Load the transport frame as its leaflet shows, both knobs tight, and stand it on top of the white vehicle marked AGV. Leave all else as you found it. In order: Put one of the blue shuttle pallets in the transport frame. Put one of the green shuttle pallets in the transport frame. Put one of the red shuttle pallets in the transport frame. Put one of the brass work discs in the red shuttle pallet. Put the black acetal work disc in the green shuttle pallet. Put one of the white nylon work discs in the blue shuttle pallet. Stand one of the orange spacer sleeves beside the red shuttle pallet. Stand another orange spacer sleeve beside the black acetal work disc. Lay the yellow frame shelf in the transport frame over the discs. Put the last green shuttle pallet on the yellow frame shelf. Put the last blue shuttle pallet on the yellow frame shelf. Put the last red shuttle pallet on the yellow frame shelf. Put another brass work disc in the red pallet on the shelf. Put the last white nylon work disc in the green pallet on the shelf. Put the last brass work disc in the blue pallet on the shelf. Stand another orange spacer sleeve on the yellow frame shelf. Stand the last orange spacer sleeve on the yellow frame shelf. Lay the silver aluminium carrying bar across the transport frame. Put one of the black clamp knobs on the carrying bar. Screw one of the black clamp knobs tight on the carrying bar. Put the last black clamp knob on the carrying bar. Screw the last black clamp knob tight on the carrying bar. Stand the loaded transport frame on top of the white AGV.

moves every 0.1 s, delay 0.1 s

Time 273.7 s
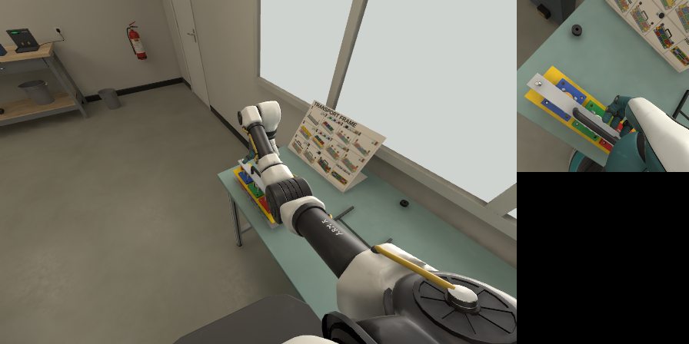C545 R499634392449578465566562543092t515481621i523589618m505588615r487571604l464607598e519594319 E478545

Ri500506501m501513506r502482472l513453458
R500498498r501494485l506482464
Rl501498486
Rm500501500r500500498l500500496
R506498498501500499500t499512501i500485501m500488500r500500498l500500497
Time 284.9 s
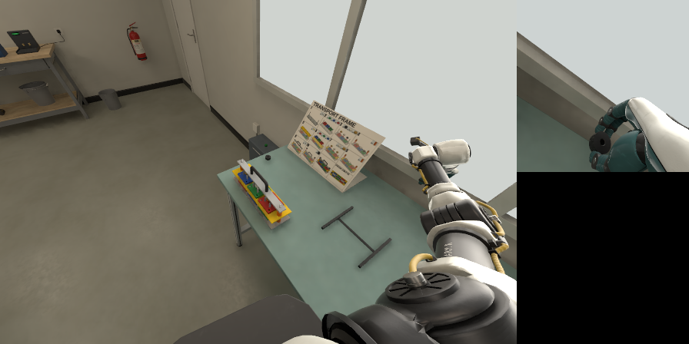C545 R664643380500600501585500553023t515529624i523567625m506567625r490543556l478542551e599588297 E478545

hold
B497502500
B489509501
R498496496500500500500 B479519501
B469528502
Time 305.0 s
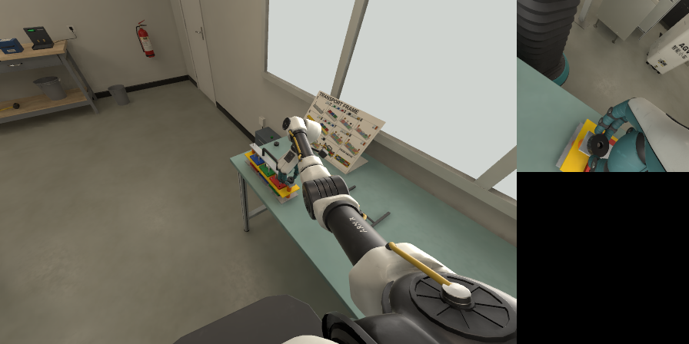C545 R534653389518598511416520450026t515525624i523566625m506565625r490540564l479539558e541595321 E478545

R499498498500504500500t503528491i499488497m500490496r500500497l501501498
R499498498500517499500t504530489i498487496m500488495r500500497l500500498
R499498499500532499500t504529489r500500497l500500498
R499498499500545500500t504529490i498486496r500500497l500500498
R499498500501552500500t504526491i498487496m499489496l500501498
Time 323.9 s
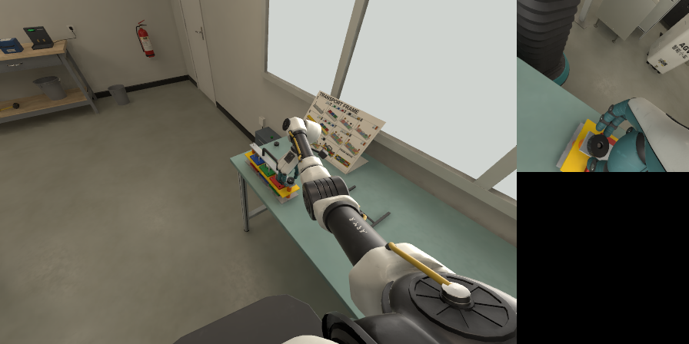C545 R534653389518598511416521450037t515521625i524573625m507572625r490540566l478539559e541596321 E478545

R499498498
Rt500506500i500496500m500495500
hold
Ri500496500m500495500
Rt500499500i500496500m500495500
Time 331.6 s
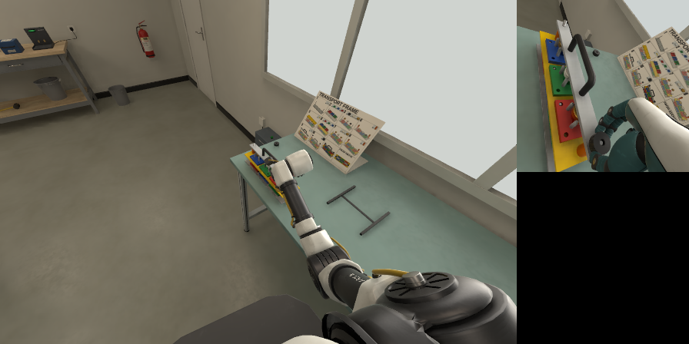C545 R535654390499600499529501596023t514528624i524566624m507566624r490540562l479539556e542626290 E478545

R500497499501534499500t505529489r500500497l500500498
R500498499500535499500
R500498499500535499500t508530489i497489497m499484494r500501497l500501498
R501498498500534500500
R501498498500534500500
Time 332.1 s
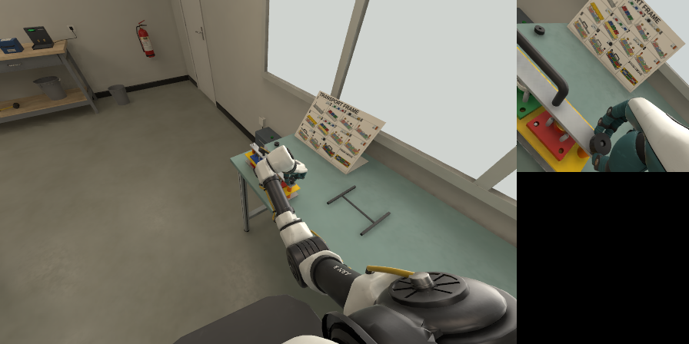C545 R535654390500600501578500563022t511528624i524564624m506567625r490541558l479540553e530622296 E478545

R501498497499535500500t510530488m499484493r500501498l500501499
R500498497499536500500
R500498497499535500500
R500498497500534500500t510530488r499501499l500501499
R500498496500534500500
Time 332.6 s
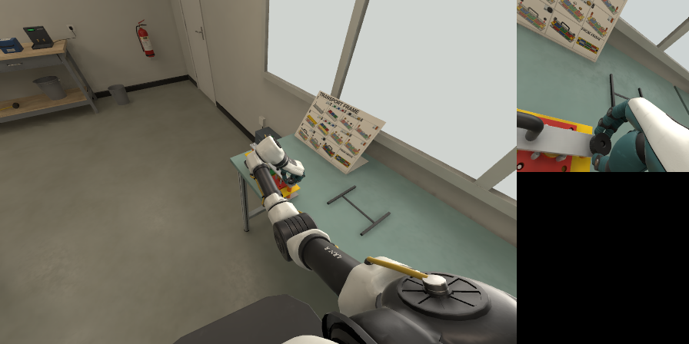C545 R535654390500600501600500508022t510528624i523564625m506567625r490542556l478541551e523610307 E478545

R500498496499532500500t513530488i498489496
R500497496499521500500
hold
Rt516530488i497489496r500501500
hold
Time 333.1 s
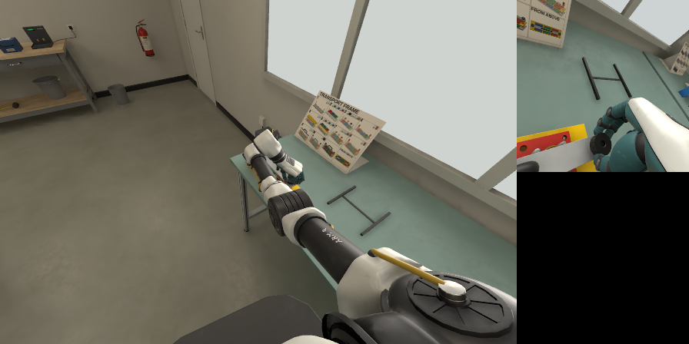C545 R535654389501600500598499479021t509529623i525564624m505566625r490543556l478542551e520601314 E478545

Rt517530488
Rt509516496i498494498m500492497
R499495496t499500500i499500500m500501500r500499500
R499494496500494501500t499498500i500502500m500502500
R499495496500482501500t500496500i500504500m500504500
R499497497499468501500t502493500i500506500m500507500r500499502l500499501
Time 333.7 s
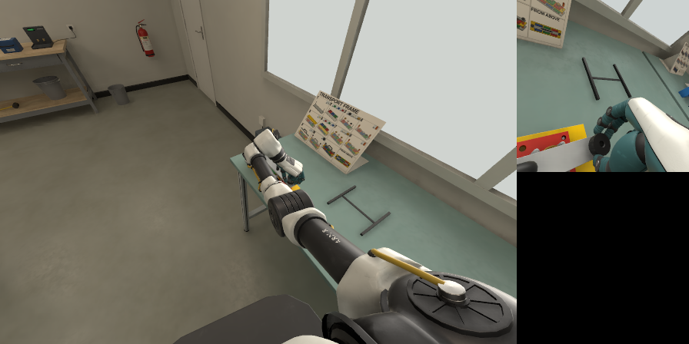C545 R535653389500600500599500485026t509526624i525566625m505568625r490542556l478542551e521605311 E478545

R500499498499458500500t504494500i499507500m501504500r500497503l501497503
R500500499500450500500t505496500r500499506l500499504
R500500499501448500500t504499500i499501500r500499504l501499503
R500499499501450500500r500500503l500501504
R500500499500457500500t501501501i499499501r500500502l501499504
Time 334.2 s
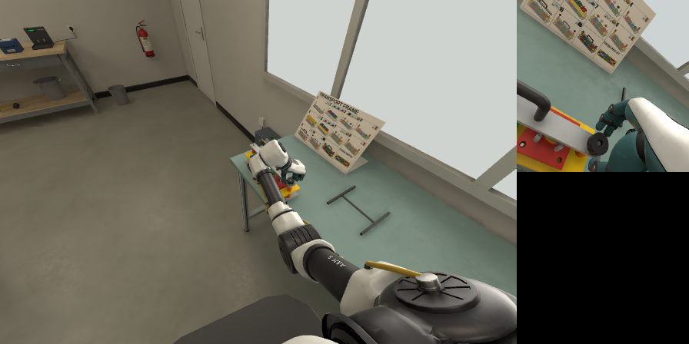C545 R535653390500600500580500560038t514520624i524573625m506573625r490540561l478540555e531622295 E478545

R499501499500470500500r500500502l501499504
R499500499500485500500r500500502
R499499499r500500502
Rr500500502
hold
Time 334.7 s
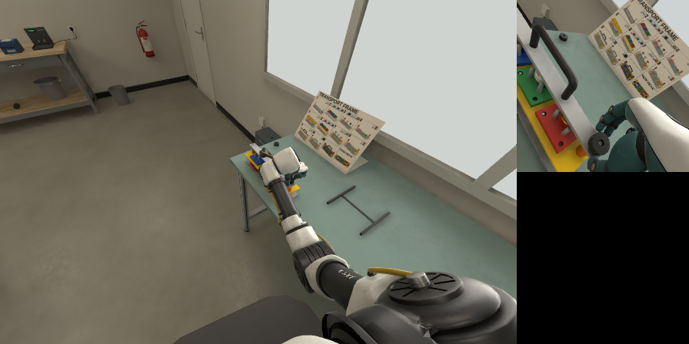C545 R535654390500600500553500585037t515521625i524572626m506573625r490540565l479539559e536625292 E478545

hold
hold
hold
R500498499
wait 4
R499498499
hold
hold
hold
Rt500507500i500493500m500495501
Rt500512500i500488500m500489501
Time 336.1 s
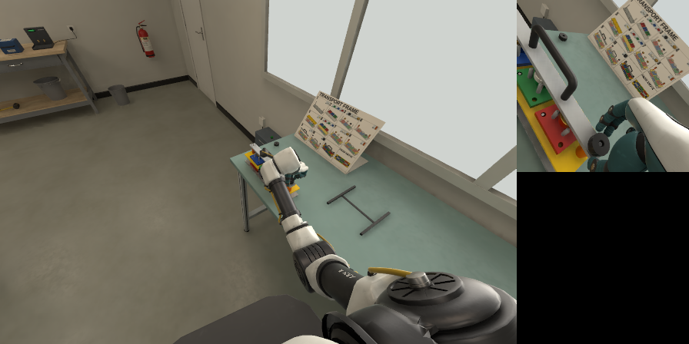C545 R535654390500600500554500584034t515522625i524571626m506572625r490540566l479539559e536625292 E478545

Rt500508500i500494500m500491500
Rt501508497i500498498m500499498l500500499
R499499499t502519493i499493496m500495496r500501498l500500498
Rt503526491i498489496m500492495r500500497l501500497
R500497499501503500500t503527490i498487496m499490495
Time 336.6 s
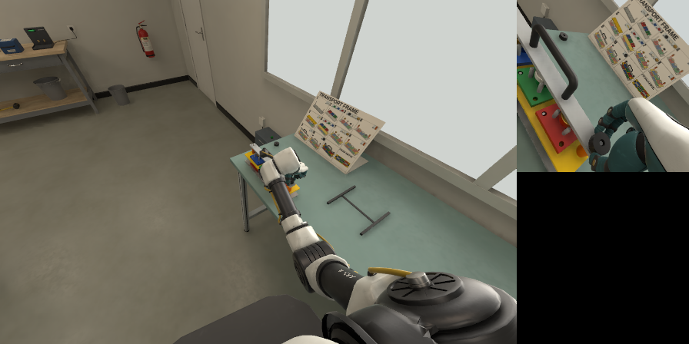C545 R535654390500600499554501584024t515528624i524566625m506566624r490540564l479539558e536625292 E478545

R500497499501514500500t503529489i498486496m499489495r500500497l501501497
R500497499500527500500r500500497
R500497499500535500500t504530488i498484495m500486495l500500498
R500497498500538499500t508529489r500500497l500500498
R501497497500540499500
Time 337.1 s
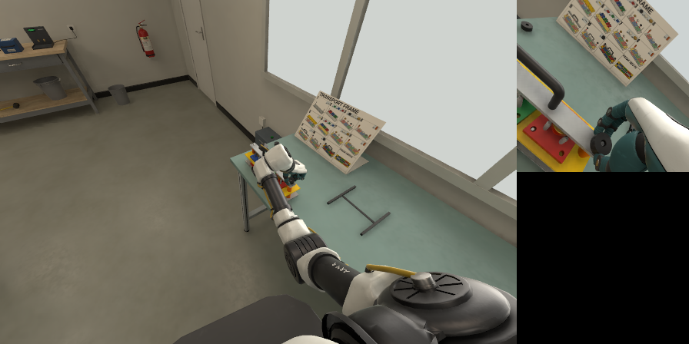C545 R535654390499600500584500554021t507530623i525563624m507568625r490540560l479540554e529620298 E478545

R501497497500540499500t514529489i496488496m498483494r500501497l500501498
R501497496500539499500t517529489l500501498
R501496495499536500500t520529489m499483493
R501496494499524500500
Rt522528489i496488496r500501499l500501499
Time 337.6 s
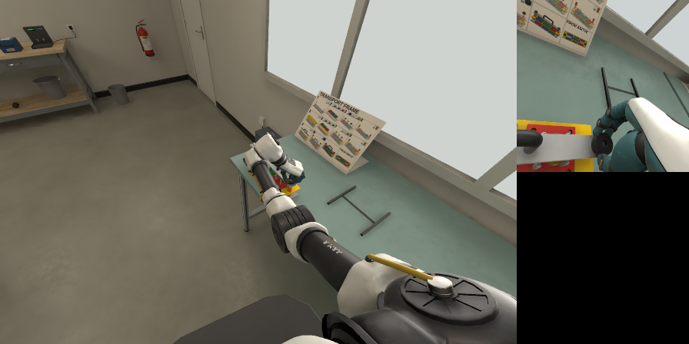C545 R535654389500600501600500498019t504531622i526562624m507568625r490541557l478541552e522608309 E478545

Rt523529488
Rt523529488i496486495m498486494r499501499
R499497499
Rt510515496i497492497m499495498r500501500
Rt499500500i500499500m501500500r501500500
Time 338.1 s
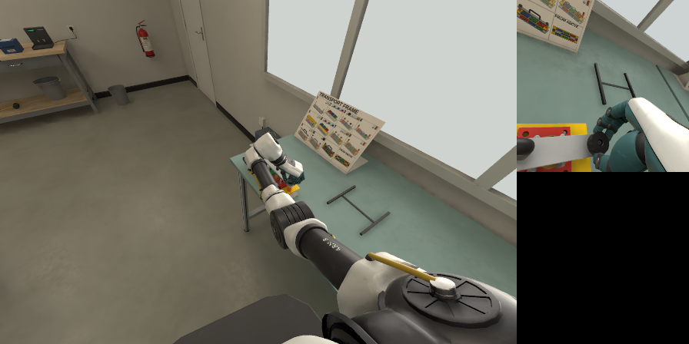C545 R535654389500600500600500497020t509530623i525565625m505564624r490542556l478542551e522607310 E478545

Rt499498500i500501500m501503500
Rt500496500i500503500m501504500
R499498499500501500500t503489500i500510500m501511500r500499502l500499501
Rt506488501i499511500m500511501r500497503l501498505
Rt505492501i499507500m500505501r499499506l500499504
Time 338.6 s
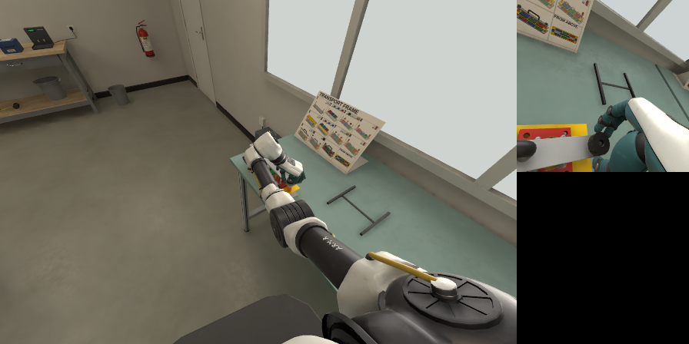C545 R535654390500600500600500496040t510520624i525574626m507575625r491540558l478540552e521607311 E478545

Rt504498501i498501500l501498504
R500495498t502501500i499499500r500500503l500499504
R500490498r500500502l501499504
R502481500500498500500r500500502l500500503
R507473502500495500500r500500502
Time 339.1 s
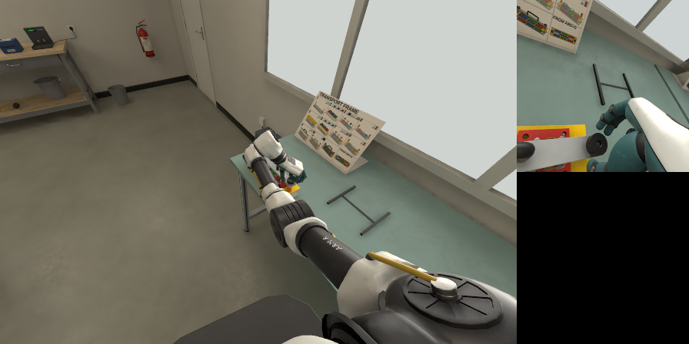C545 R535650390500600500600500496042t514518624i524576626m507575625r490540564l479539559e522607311 E478545

R516472506500490500500r500500502
R527477510500483500500r500500502
R534487513500478500500
R536498513500477500500
R531507511500479500500
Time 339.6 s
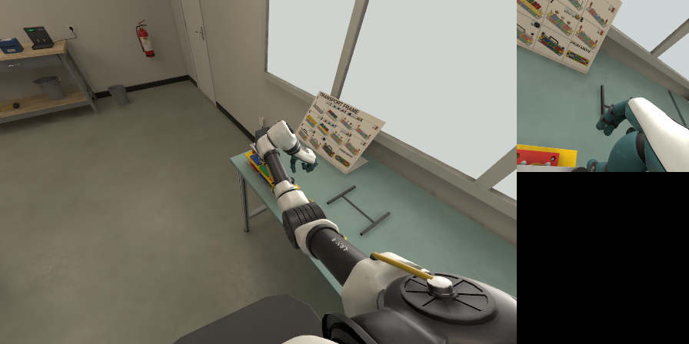C545 R548642395500600499597500526042t514518624i524576626m507575625r490540566l478539559e532610310 E478545

R524511509501483500500
R515508505501489500500
R507503502
hold
hold
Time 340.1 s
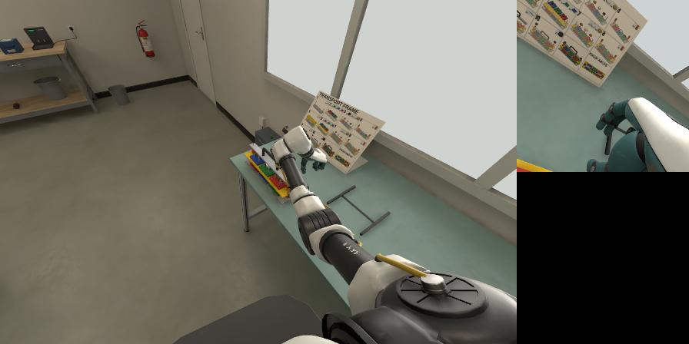C545 R556646398500600500591500542042t514518624i524576626m507575625r490540566l478539559e539612308 E478545

hold
B501500500
B506499502
B512497504
B519495506
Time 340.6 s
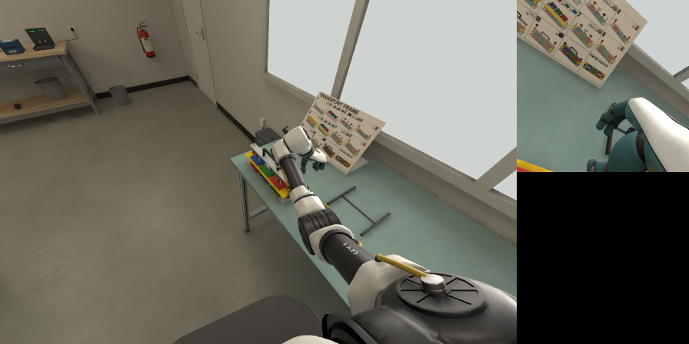C545 R556646399500600500591500541042t514518624i524576626m507575625r490540566l478539559e539612310 E478545

B525494508
B532493510
B536492512
B541491513
B544490515
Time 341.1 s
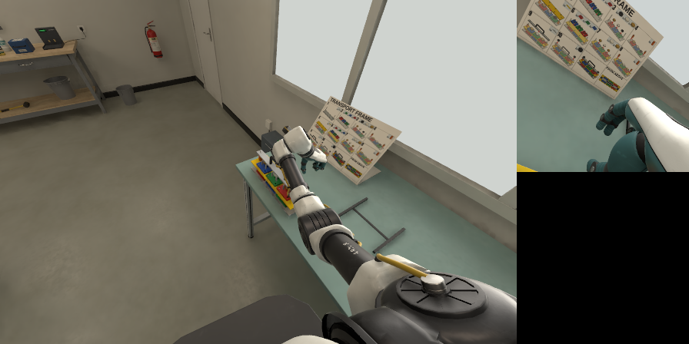C545 R556646399500600500591500541042t514518624i524576626m507575625r490540566l478539559e539612309 E478545

B547490515
B549490516
B549489516
B550489516
B548489516
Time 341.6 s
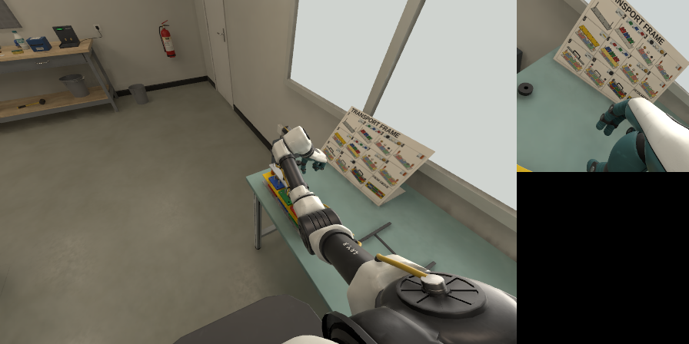C545 R556646399500600500591500541042t514518624i524576626m507575625r490540566l478539559e539612309 E478545

B545490515
B543490514
B539492512
B535493511
B529494509
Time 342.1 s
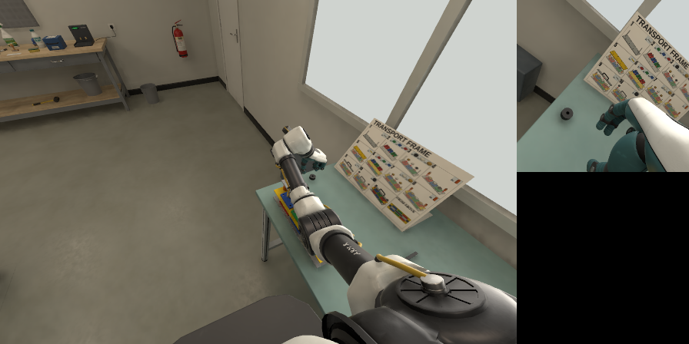C545 R556646398500600500591500541042t514518624i524576626m507575625r490540566l478539559e539613307 E478545

B523494508
B517496506
B510498503
hold
hold
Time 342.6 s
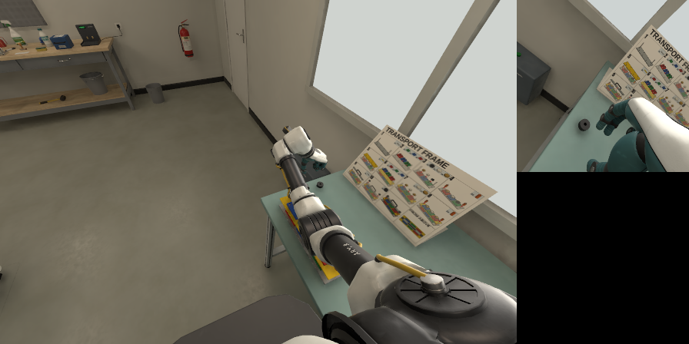C545 R556646397500600500591500541042t514518624i524576626m507575625r490540566l478539559e540613307 E478545

hold
hold
hold
hold
R499499499
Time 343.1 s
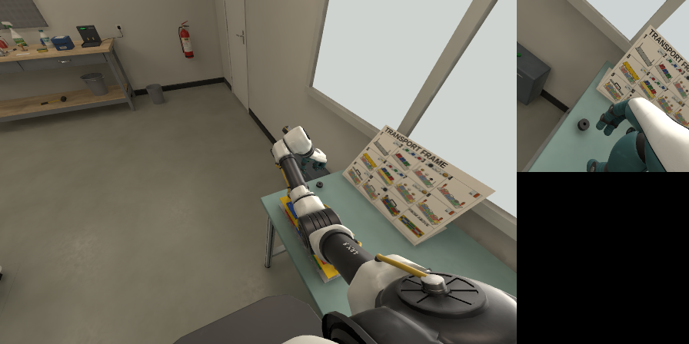C545 R556646398500600500591500541042t514518624i524576626m507575625r490540566l478539559e539612308 E478545

hold
hold
hold
R506507501500495500500
R514517505500490500500
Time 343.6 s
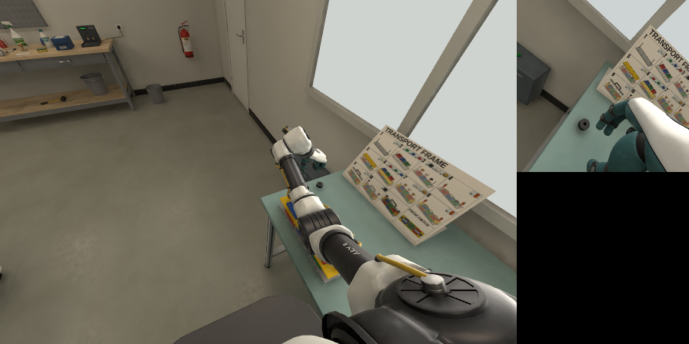C545 R556646398500600500591500542042t514518624i524576626m507575625r490540566l478539559e539613308 E478545

R523529509500484500500
R529535511501480500500
R532540512501478500500
R531539512501478500500
R526532510501481500500
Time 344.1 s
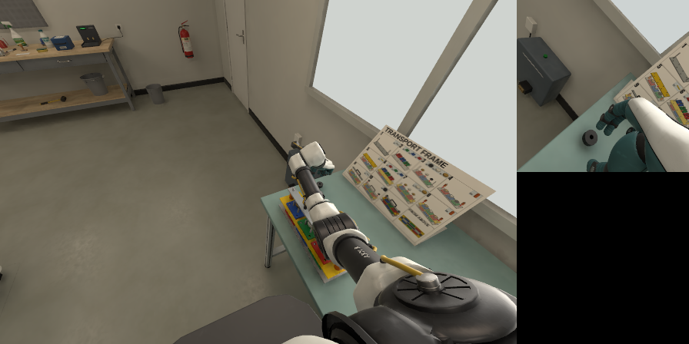C545 R570666405500600499571501571042t514518624i524576626m507575625r490540566l478539559e550614306 E478545

R518522507501486500500
R510511503
R503503500501497500500
hold
hold
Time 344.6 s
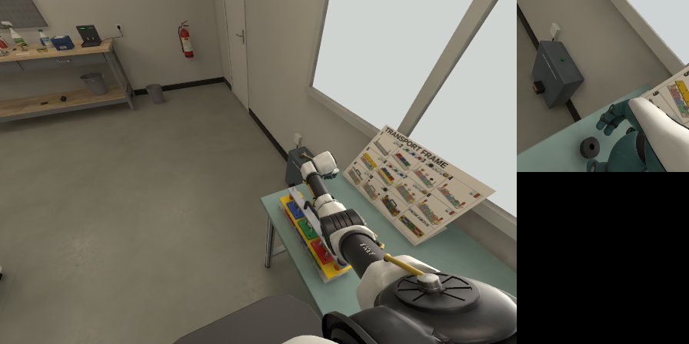C545 R575673407500600500560500580042t514518624i524576626m507575625r490540566l478539559e553612307 E478545

hold
hold
R499507498500501499500
R499516499
R499518498
R499511499
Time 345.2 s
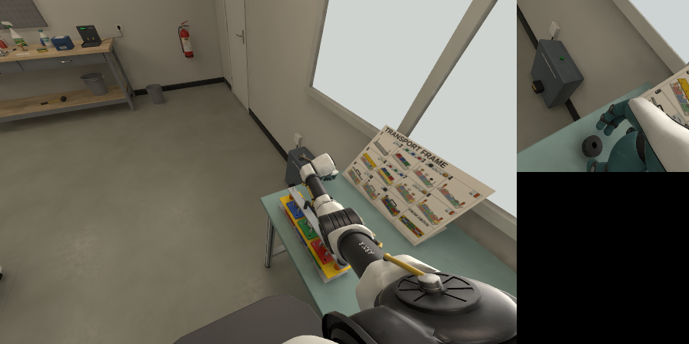C545 R575678407500600500561500579042t514518624i524576626m507575625r490540566l478539559e550610310 E478545

R500505498
hold
hold
hold
hold
hold
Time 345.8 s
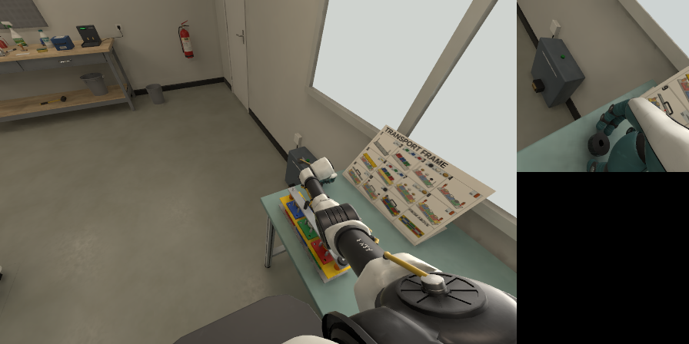C545 R576680407500600500561500579042t514518624i524576626m507575625r490540566l478539559e550610310 E478545

R499497498
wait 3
Rt501506500i500494500m500494500
Rt501503500i500498500m500499500
Rt501513498i499493499m499494499r500501498l500500499
Rt500504500i500494500m500495500r500501500l501500500
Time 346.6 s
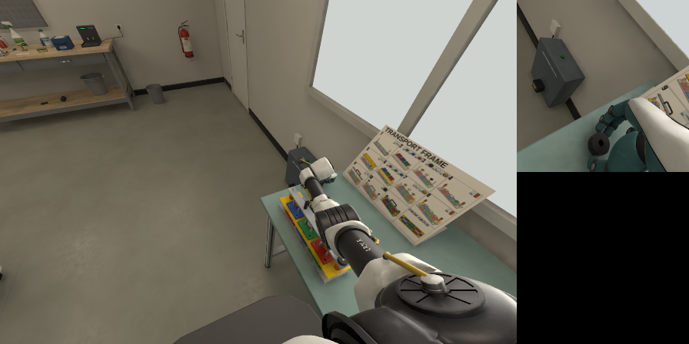C545 R575680407500600500561500579034t515523624i524572625m506572625r490540566l478539559e550610310 E478545

Rt500503500i500495500m500495500
Rt500496501i500501500m500496500r500500501
Rt501508498i499497499m500497499
Rt502521494i499490497m500493497r500500497l500500498
R499496498t502524492i499489497m500492496
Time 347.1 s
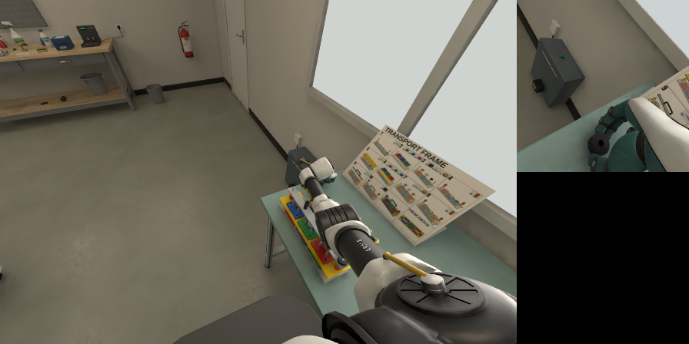C545 R575680407500600500561500579025t516528624i523567625m506567625r490541565l479539559e550610310 E478545

R499489498t501520494l501500497
R498482498500499500500t502520494i498489497m499490496r500500497l501500497
R493475496501493500500
R487473493500486500500m499490497r500500497l500500498
R482474490500480500500r500500497l500500498
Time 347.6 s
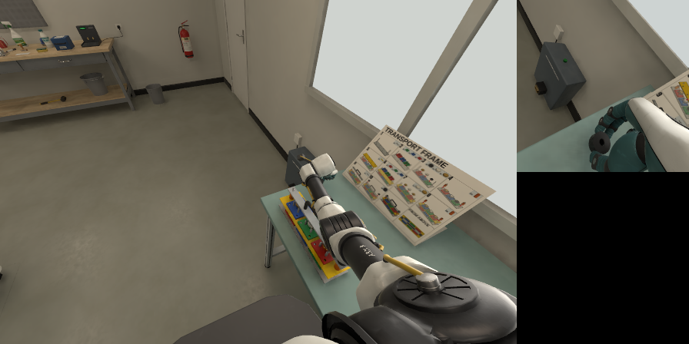C545 R573672406501600500554499584023t515529624i523567625m506567624r491540561l479539555e554615304 E478545

R480476490500478500500t502522493i499488497m500489497l500500498
R481481491500480500500t503525491i499486496m500488495r499501497l500501498
R485485493500485500500t503527490i498485496m500486495
R492491496499492500500t502523492i498488497m500488496l500501499
R497495498t502517495i498491498m500492497r500501498l500501499
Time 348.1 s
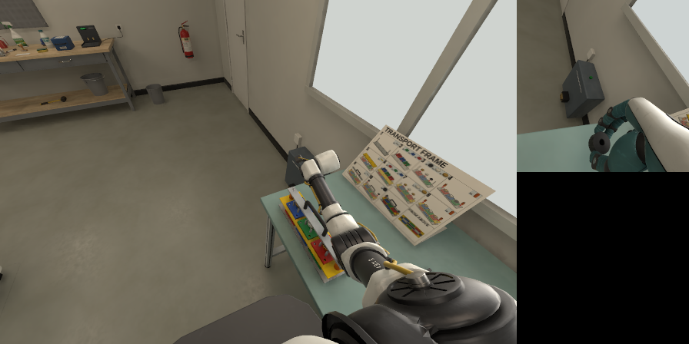C545 R565664403501600500527499596023t515529624i524566625m506567625r490541557l479540552e560618298 E478545

R499498499500499501500t502516495i499492497
Rt502514496i499492498m500493497r500501499l500501499
R500498499i499493498r500502499
hold
Ri499492498 B496500501
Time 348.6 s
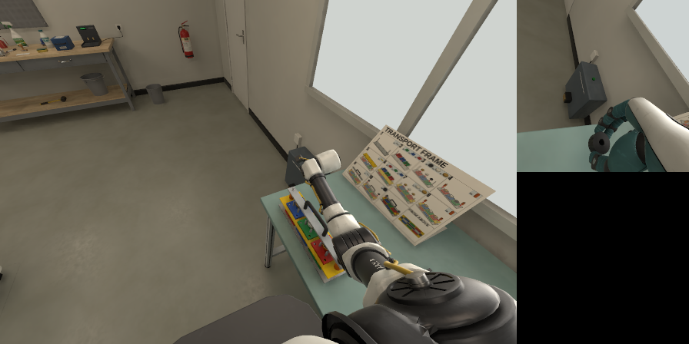C545 R565664403500600500526500596024t516528624i524567625m507567625r490543556l478541551e560618298 E478545

Rt501515496 B484501502
Rt501516496 B472502503
B468502504
B477502503
hold
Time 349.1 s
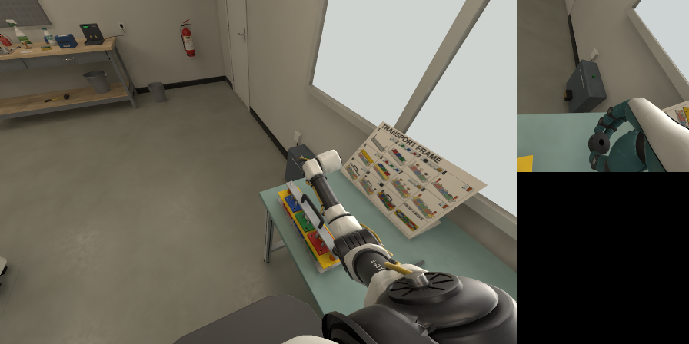C545 R565663403500600501526499596024t515528624i524567625m507567625r490543555l478541551e560619299 E478545

hold
hold
Rt501514496
hold
hold
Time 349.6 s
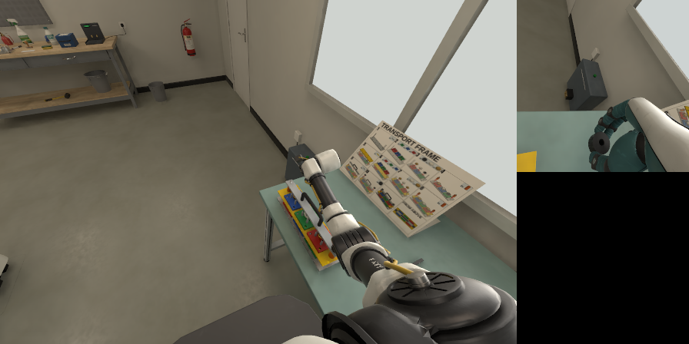C545 R565665402500600500526500596024t515528624i524567625m507567625r490543555l478541551e561618296 E478545

hold
hold
hold
hold
R496492498500495500500
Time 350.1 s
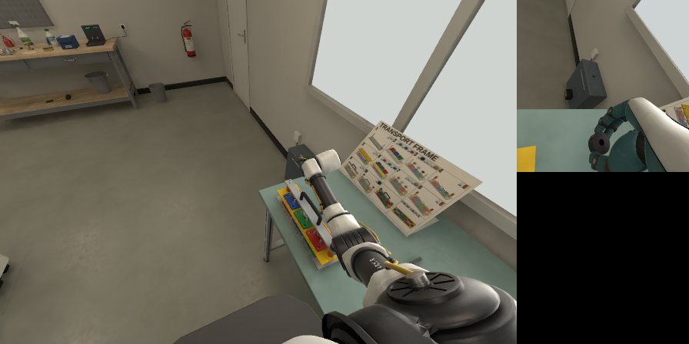C545 R565664403500600500526500596024t515528624i524567625m507567625r490543555l478541551e560618298 E478545

R493484496500489500500
R491474494500483500500
R488469493500478500500
R486466493500475500500t502515495
R484467493500473500500t502518494i499491497m499492497
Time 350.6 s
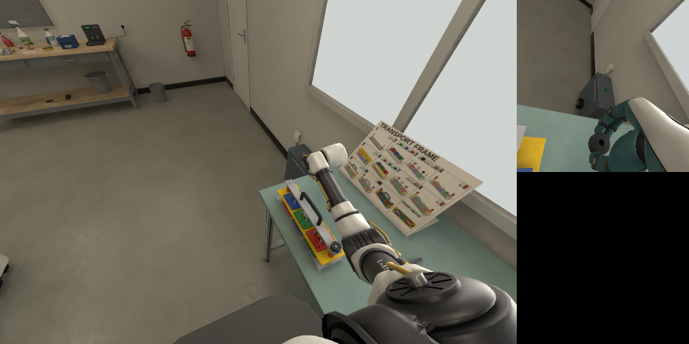C545 R560652401501600500496500600024t515528624i524567625m507567625r490544555l478541551e567617297 E478545

R483471493500472501500t503520493i498490497m499491497
R484476492500472501500t503523492i498488497m499489496
R484482492500472501500t503524492
R484490493500473500500t503525491i498486496m500487495
R484495493499473500500t502524492m500488496
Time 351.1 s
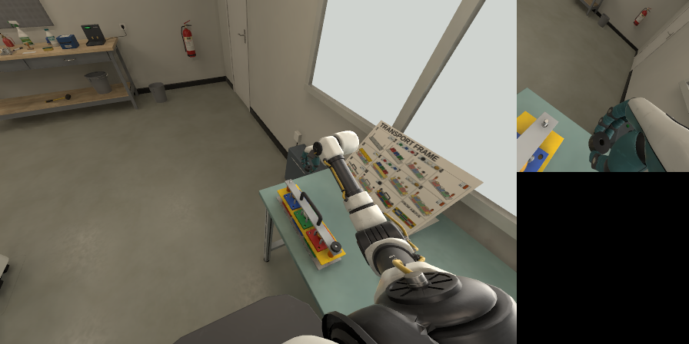C545 R552643397500600501449499586023t516529624i524567625m506567625r490544555l478541551e573612299 E478545

R484497493499473500500t502520494i499488497m500490497
R484497493500473501500
R484498492500473501500i499489497
R485498492500473501500t501513496i498493498m500494498
R484498492500473500500t501511497i498494498
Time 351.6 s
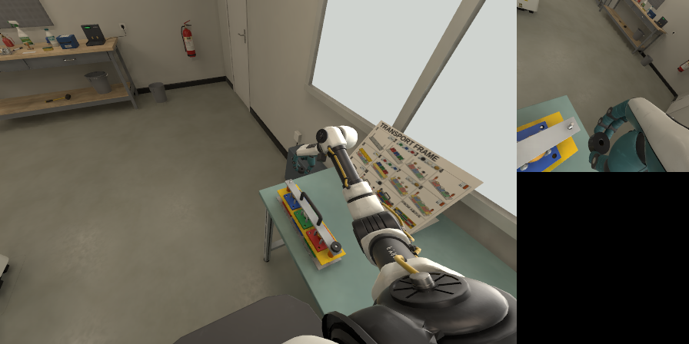C545 R544642394500600500415500553023t516528624i524566625m506567625r490544555l478541551e570608305 E478545

R484498493500473500500m500495498
R484498493500473500500
R485498493500474500500t501513496m500494498
R486498492500476500500t501514496i499493498
R489497493500481500500t501515496
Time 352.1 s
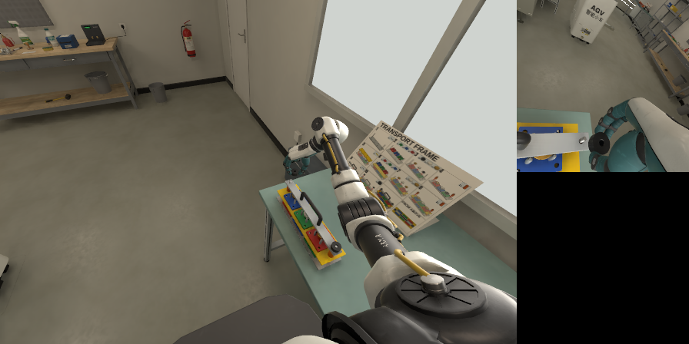C545 R537643391499600500400499510024t516528624i523566625m506567625r490544555l478541551e561604313 E478545

R492497495500486500500t501516496i499492498m500493498
R495498497500492500500
Rm500492497
hold
hold
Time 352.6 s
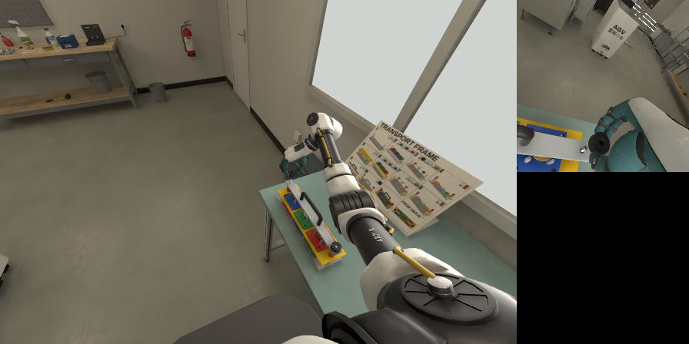C545 R535643390499600500400499496024t515528624i524566625m506567625r490544555l478541551e557602315 E478545

R500505498t502514496m500493498
R501512497
R500515497
R500512498
R499508498i499493498
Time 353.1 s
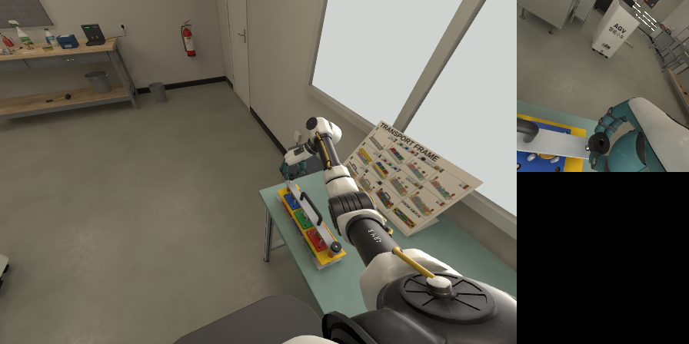C545 R535648390499600500400499496024t516528624i524566625m507567625r490544555l478541551e557603315 E478545

R499507498t501513496
R499506498
R500506498
R500504498
Rt501515496i499492498
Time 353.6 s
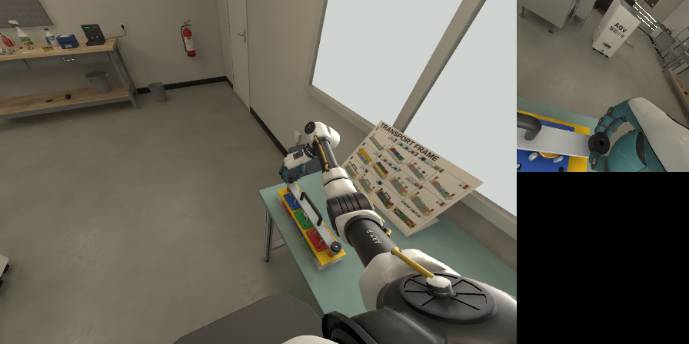C545 R535652389499600500400499496024t516528624i524567625m507567625r490544555l478541551e556603314 E478545

Rm499492497
Rt501516496
hold
Rt501515496
R500498499500503499500
R499498500500515499500t501514496m500493497
R499497500500529499500t501516495i499491498m500492497
